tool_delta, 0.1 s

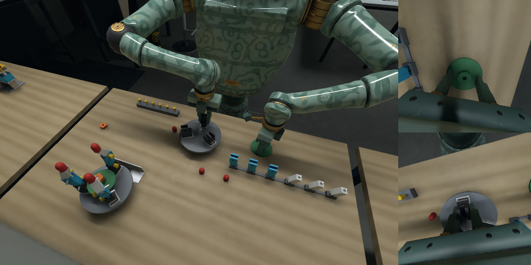R 11 534 488, 0 100 0, 94 0 -34, 23. L 236 597 403, 0 100 0, 56 0 83, 50. Base. Camera 615, -1 79 62, 100 2 0

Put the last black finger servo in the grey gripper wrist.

R501500501500500501526 L500500500500500500460 B500500500
